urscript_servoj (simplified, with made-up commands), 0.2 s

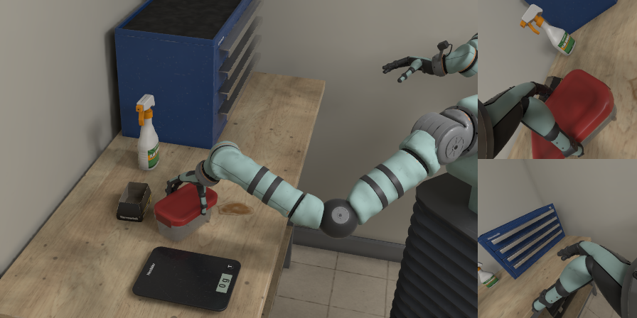R joints 94 50 -71 142 59 -94 -163, 389 44 279, 26 87 -42, 94 -33 -9, 81, tips 13 -10 103, 18 89 104, 3 90 105. L joints 0 59 38 78 -152 80 145, 371 724 74, 2 17 -99, -93 -36 -8, 81, tips 13 14 101, 18 -94 101, 4 -93 103. Torso joints 286. Camera -782 1320 1026, 71 -46 -53, -53 -85 3
right: servoj([1.6359, 0.8690, -1.2331, 2.4832, 1.0299, -1.6436, -2.8483])
right: rq_move(0)
right: set_thumb([0.013, -0.010, 0.103])
right: set_index([0.018, 0.089, 0.104])
right: set_middle([0.003, 0.090, 0.105])
left: servoj([0.0009, 1.0345, 0.6576, 1.3598, -2.6519, 1.3893, 2.5279])
left: rq_move(0)
left: set_thumb([0.013, 0.014, 0.101])
left: set_index([0.018, -0.094, 0.101])
left: set_middle([0.004, -0.093, 0.103])
set_torso([0.286])

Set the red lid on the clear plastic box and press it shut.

left: servoj([0.0052, 1.0258, 0.6447, 1.3586, -2.6722, 1.3780, 2.5414])
left: rq_move(2)
left: set_thumb([0.012, 0.006, 0.103])
left: set_index([0.017, -0.085, 0.104])
left: set_middle([0.004, -0.089, 0.104])
